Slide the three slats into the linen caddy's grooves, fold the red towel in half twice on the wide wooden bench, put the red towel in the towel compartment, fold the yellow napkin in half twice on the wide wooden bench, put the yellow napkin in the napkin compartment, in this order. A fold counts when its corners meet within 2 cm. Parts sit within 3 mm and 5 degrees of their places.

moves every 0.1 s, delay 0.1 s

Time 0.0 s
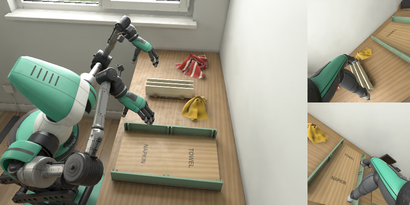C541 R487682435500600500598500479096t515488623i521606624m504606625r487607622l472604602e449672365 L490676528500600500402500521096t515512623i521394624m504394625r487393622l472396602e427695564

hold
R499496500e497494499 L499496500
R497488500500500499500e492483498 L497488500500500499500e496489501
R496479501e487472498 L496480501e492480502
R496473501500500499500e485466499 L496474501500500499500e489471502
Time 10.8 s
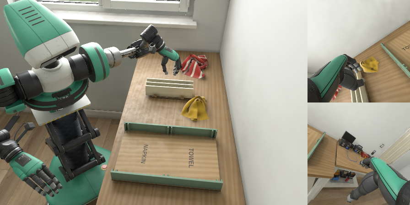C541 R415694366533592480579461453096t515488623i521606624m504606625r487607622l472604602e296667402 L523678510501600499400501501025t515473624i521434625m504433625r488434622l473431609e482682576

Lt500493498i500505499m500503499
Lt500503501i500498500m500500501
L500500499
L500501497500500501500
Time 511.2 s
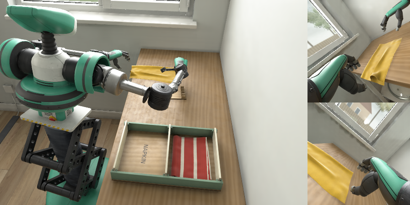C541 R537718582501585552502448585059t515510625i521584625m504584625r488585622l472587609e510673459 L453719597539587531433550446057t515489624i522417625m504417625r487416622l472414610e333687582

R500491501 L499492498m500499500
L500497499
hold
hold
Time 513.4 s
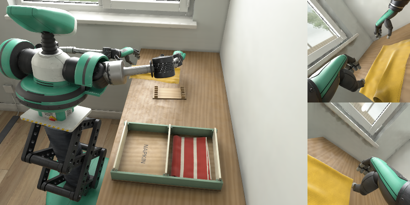C541 R538723604508590543518457588039t515521624i521574625m504576625r488575622l472578609e513654489 L472724611540586532433551446035t515477624i521428625m504425625r487427622l472423609e350687580

R500511514498504500500t500509498i500494499m500496499r500497500l500497500e495493525 L511510510t500499500i500503500m500505500r500503500l500505500e512500496
R499511513498504500500t500499500i500499500m500499500 L509510510t500494499i500503499m500501499
R499511513498504501500t500506499i500496499m500498499r500498500l500497500 L508510510501501499500t501486497i500507498m500503499r500503500l500503500
R500513512497505501500t500497501i500500501m500499500 L508512510t500501500i501500500m499500500r500502500
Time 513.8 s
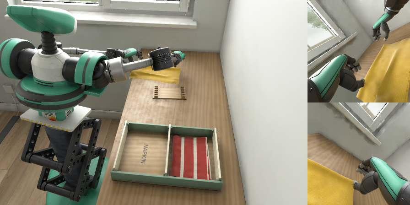C541 R538728610510592539524460588033t515524624i521571625m504574625r488572622l472575609e510652500 L476729615541585532433552447026t515472623i521432624m504429625r487431622l472428609e355688578

R500512511498505500500m500500501r500498500l500498500 L508511509t500496499i500503500m500503500r500502500l500502500
R500511510498504500500t500507499i500496500m500498500 L507510508500501500500t499505502i500498501m500501501
R500508507498503500500t500500501i500499500m500496501r500498500l501499500e492496519 L506507506i500499500m500499500r500501500l500501500
R499504505499502500500t500504499i500497499m500498499 L504504504t500493499i500503500m500502500l500501500
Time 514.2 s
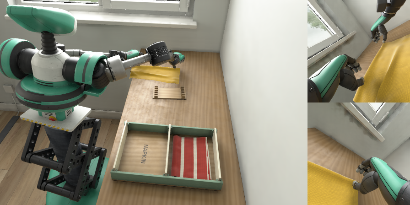C541 R538733615512593535529463588027t515527624i521568625m504570625r488570622l472573609e507650509 L479733619542585531432552448026t515473624i521432625m504431625r487433622l472430609e360689576

R499501502t500496501i500502500m500498500 L501502502t500499500i500500501m500501500
R500501500i500501500 Lt501491498i500504500m500504500
R500500500 L500499500t500505501i500499500m500501500
Lm500501500
Li500499500
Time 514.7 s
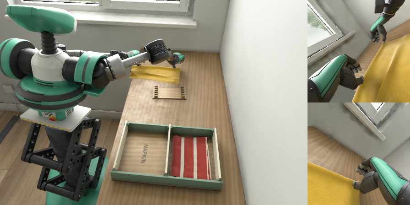C541 R538734615512593535530463588029t515525624i521569625m504569625r488570622l473572609e506650510 L480734619542585531432552448021t515470624i521434625m504434625r487433622l472431609e361690575

hold
R500500500 L500500500
R500504501 L500504501
R500507503e498504507 L501507501
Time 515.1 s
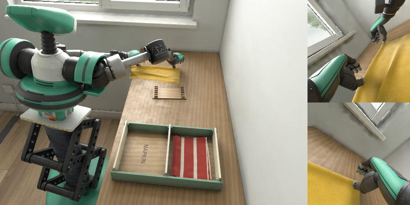C541 R538735615512593535530463588029t515525624i521569625m504569625r488570622l473572609e506651511 L480734620542585532432552448024t515473624i521434625m504434625r487433622l472431609e361690575

R500506504 L501506502e502503499
R500504504 L500505503
R500500504 L500501504
R500504502 L500503502
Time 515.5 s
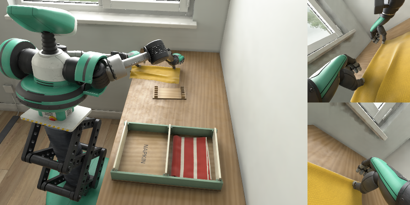C541 R538737617512593535530463588029t515525624i521569625m504569625r488570622l473572609e505653513 L480737621542585531432552448024t515473624i521434625m504434625r487433622l472431609e362691575

R500502504e497501506 L500501504
R500501505 L501500506
R501499506 L501500506
R501499505 L500498505
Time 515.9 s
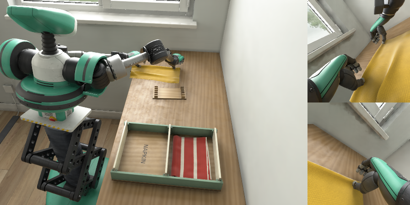C541 R538737620512593535530463588029t515525624i521569625m504569625r488570622l473572609e504653515 L480737623542585531432552448024t515473624i521434625m504434625r487433622l472431609e363691574

R501500504 L500499504
R501500505e496501506 L500499505
R500500505 L501500506
R500499505 L501500505
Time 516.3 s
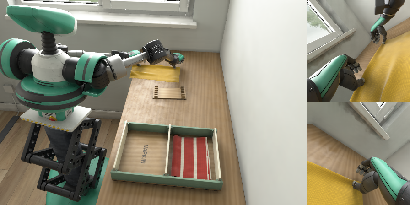C541 R538737622512593535530463588029t515525624i521569625m504569625r488570622l473572609e503654518 L481737626542585531432552448024t515473624i521434625m504434625r487433622l472431609e364690574

R501500505 L500500505
R501499505e496501506 L500499504
R500499503 L500499503
hold
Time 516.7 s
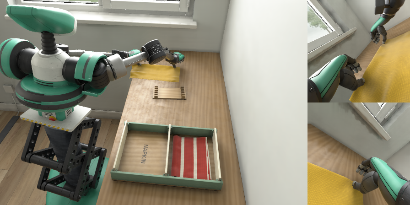C541 R539737623512593535530463588029t515525624i521569625m504569625r488570622l473572609e502655519 L481737627542585531432552448024t515473624i521434625m504434625r487433622l472431609e366689573

hold
hold
hold
hold
R499497499 L500495499
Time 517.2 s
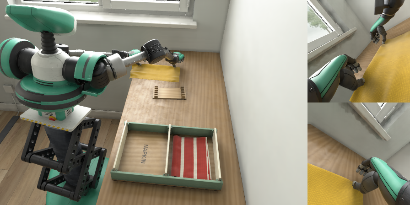C541 R539737623512593535530463588029t515525624i521569625m504569625r488570622l473572609e502655520 L481737627542585531432552448024t515473624i521434625m504434625r487433622l472431609e366689573

R499495499 L499490499t500501500i500499500m500499500l500499500
R500491500 L496480499
R500488501i500501500r500501500 L491473499500501499500t500503500i500497500m500497500r500497500l500497500e483486516
R499484500 L479472500501502499500t500505500i500495500m500496500r500495500l500496500
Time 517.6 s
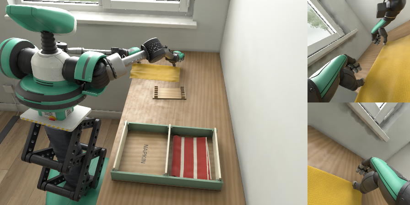C541 R539734623512593535530463588029t515525624i521569625m504569625r488570622l473572609e502652519 L479729627542585532432553449026t515474624i521433625m504432625r487432622l472430609e361685577

R498483499t500498500i500502500m500502500r500502500l500501500 L467476499501503499500t500503500i500497500m500497500r500497500l500498500
R498480497501500500500 L461478500500504499500t500507500i500493500m500493500r500493500l500494500
R498482493t500497500i500502500m500503500r500502500l500502500 L459484500500505499500t500502500i500498500m500497500r500498500l500497500
R498484491501500500500t500497500i500502500r500502500l500503500 L459489499500504499500t500507500i500493500m500493500r500493500l500492500e454490507
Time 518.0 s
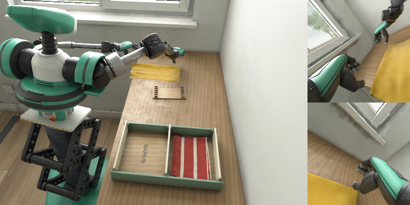C541 R538726622512593536530462588033t515523624i521571625m504571625r488572622l473573609e501645517 L463720626545584530431555453038t515480624i521426625m504426625r487426622l472424609e342681583

R497484491502500499500i500502500m500502500r500502500 L458493499501504499500t500502500i500498500m500498500r500498500l500498500
R497484490502500499500t500497500i500503500m500503500r500503500l500504500 L456499501500504499500t500507500i500493500m500493500r500493500l500494500
R497485490l500502500 L454505502500503499500t500502500i500499500m500499500r500498500l500499500
R497485490501500500500t500496500i500504500m500504500r500504500l500504500 L455505503500503499500t500507500i500493500m500494500r500493500l500495500
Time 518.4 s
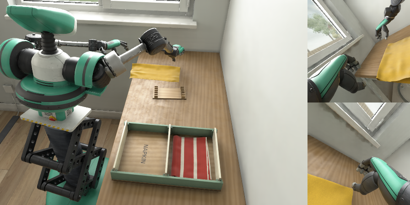C541 R537720618513592538529460587040t515520624i521574625m504575625r488575622l473577609e501638513 L445719626548583529429556457049t515485624i521421625m504421625r487420622l472419609e323680583

R497484490502500499500t500498500i500502500m500502500r500502500l500502500 L456504503500504500500t500502500i500498500m500499500r500499500l500498500
R498486491502500499500t500496500i500504500m500503500r500504500l500504500 L456504502500504500500t500507500i500493500m500493500r500494500l500493500
R498489492i500502500r500502500l500502500 L456504501500503499500t500502500i500499500m500498500r500499500l500498500
R498492494t500497500i500503500m500502500r500503500l500502500 L457504502500503499500t500507500i500494500m500493500r500493500l501497500
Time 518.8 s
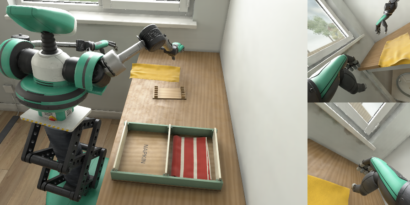C541 R536714614514590541529457585047t515516624i521578625m504578625r488579622l473581609e500632509 L426721627550582528428557461059t515490624i521416625m504416625r487416622l472413610e305678578

R499495497501500500500 L458503503500503500500t500502500i500499500m500499500r500498500l500499500
R499498499i500501500m500501500 L457504503499503500500t500507500i500493500m500493500r500493500l500496499
L458505502500503500500t500502500i500498500m500498500r500498500
R500499500 L461504502500503499500t500507500i500493500m500493500r500493500l500493497
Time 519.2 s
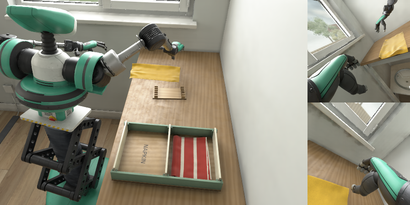C541 R536713613514590541529456585049t515514624i521579625m504579625r488580622l473581609e500631508 L407722628552582526427558464069t515495624i521411625m504411625r487410622l473410609e292674571

L466503502500503499500t500503500i500498500m500498500r500498500l500497499
L476502502t500508500i500493500m500493500r500493499l500493497
L485502501i500495500
Li500495500
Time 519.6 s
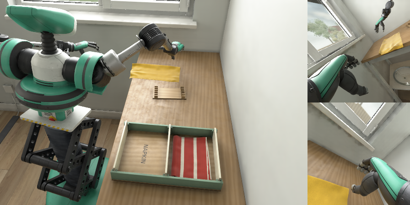C541 R536712613514590541529456585050t515514624i521579625m504579625r488580622l473581609e500631508 L396723628553581525427559466084t515503625i521404625m504404625r487403621l473403606e286671567

L498500500r500498500l500499500
Ll500501501
L500500500500501500500l500500501
hold
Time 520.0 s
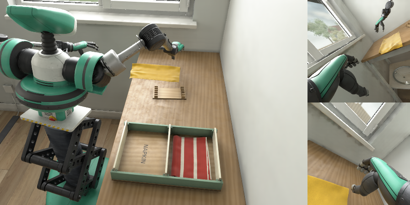C541 R536713613514590541529456585050t515514624i521579625m504579625r488580622l473581609e500631508 L396724628553581524426559466086t515504624i521402625m504403625r487402621l472403606e286670567

L500499500
hold
hold
R501499498
R503497495499500500500
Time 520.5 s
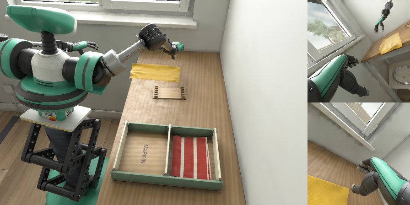C541 R536712613514590541529456585050t515514624i521579625m504579625r488580622l473581609e501631508 L396723628554581524426559467086t515504624i521402625m504403625r487402621l473404606e286670567

R506494489499500501500
R509492483499500501500
R511491478499500502500
R511491474498500502500e508499470
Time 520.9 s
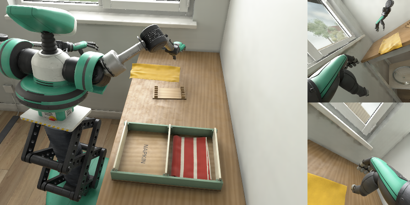C541 R539710608513591540530458586050t515514624i521579625m504579625r488580622l473582609e503630500 L396723628554581524426559467086t515504624i521402625m504403625r487402621l473404606e286670567

R509492471498499503500
R506495469498499504500
R503499468498499504500
R497502471497498504500e507515462
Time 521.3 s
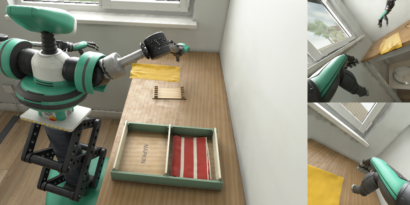C541 R542707595508592538531461587050t515514624i521579625m504579625r488580622l473582609e507633484 L396723628554581524426559467086t515504624i521402625m504403625r487402621l473404606e286670567

R490505475498497505500e508523462
R484508481498497505500e508530465
R477507489499496504500e507536470
R471508497500495503500e506541478
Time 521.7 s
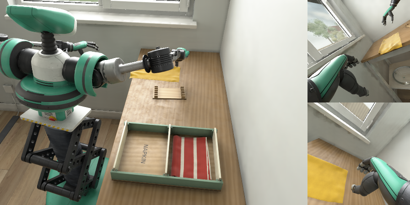C541 R537710585501594535529466589050t515514624i521579625m504579625r488580622l473582609e511644469 L396723628554581524426559467086t515504624i521402625m504403625r487402621l473404606e286670567

R466504507501494502500e504543485
R463499515502493500500e504543494
R460494521503493498500
R459484524505494497500e501537507
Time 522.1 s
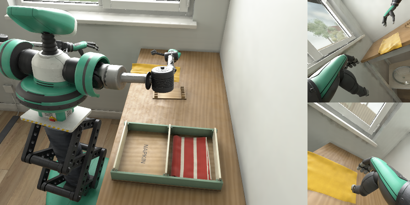C541 R522711589496593537521464591050t515514624i521579625m504579625r488580622l473582609e512663466 L396723628554581524426559467086t515504624i521402625m504403625r487402621l473404606e286670567

R459482525506495496500
R460475526508495495500e500527518
R463475524508495495500e499521519
R467472522508496495500e499517520
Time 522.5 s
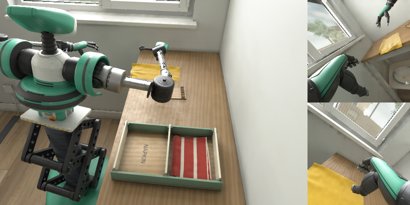C541 R504702600499589546512454588050t515514624i521579625m504579625r488580622l473582609e512676473 L396723628554581524426559467086t515504624i521402625m504403625r487402621l473404606e286670567

R471474519507497496500
R476477514506498496500e499510517
R483480510505499497500
R489488506504499498500
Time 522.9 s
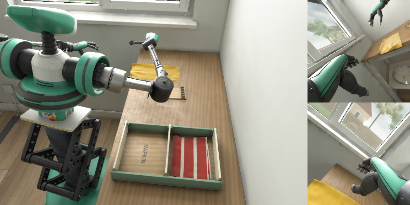C541 R492690608503584555505445583050t515514624i521579625m504579625r488580622l473582609e511681481 L396723628554581524426559467086t515504624i521402625m504403625r487402621l473404606e286670567

R494495503
hold
R500499500
hold
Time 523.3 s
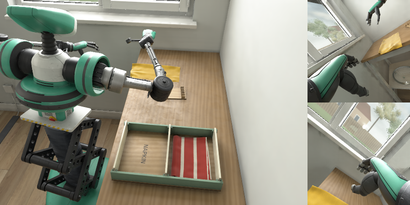C541 R491689609503583556504444582050t515514624i521579625m504579625r488580622l473582609e511682482 L396723628554581524426559467086t515504624i521402625m504403625r487402621l473404606e286670567

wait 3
B500502495
B501507487
B502512477
B502517468
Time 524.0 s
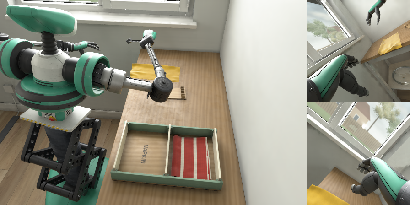C541 R493689607504582556506443582050t515514624i521579625m504579625r488580622l473582609e508681478 L398723628554581523425559469086t515504624i521402625m504403625r487402621l473404606e287670572

B503521459
B504525451
B505529443
B506532436
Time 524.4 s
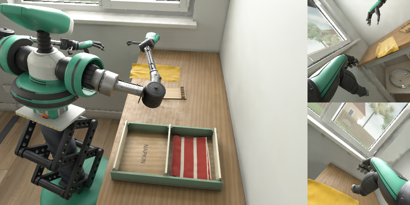C541 R499689596512583555517444581050t515514624i521579625m504579625r488580622l473582609e497681465 L408723630557581515422559479086t515504624i521402625m504403625r487402621l473404606e291670590

B507535431
B507537427
B507539423
B508540420
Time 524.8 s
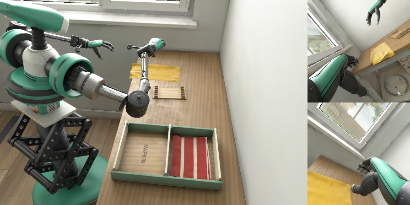C541 R506689577523583551534444575050t515514624i521579625m504579625r488580622l473582609e476681449 L425723629559581503419559496086t515504624i521402625m504403625r487402621l473404606e302670616

B508541418
B508541419
B508541420
B508539422
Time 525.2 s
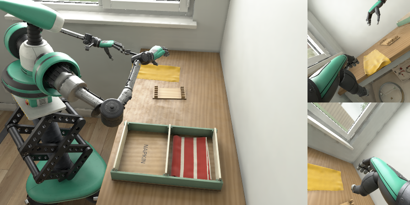C541 R510689553535583544551443565050t515514624i521579625m504579625r488580622l473582609e450681437 L444723624558581489421559516086t515504624i521402625m504403625r487402621l473404606e322670641

B507537426
B506535431
B505533436
B505529443
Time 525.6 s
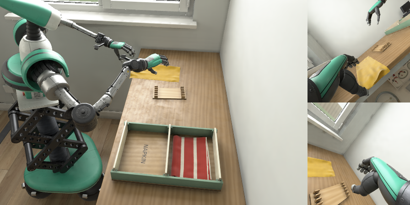C541 R508689530545583534565444551050t515514624i521579625m504579625r488580622l473582609e425681431 L461723614553581475427559534086t515504624i521402625m504403625r487402621l473404606e343670658

B504525450
B504521458
B503517467
R500500499 B502512477
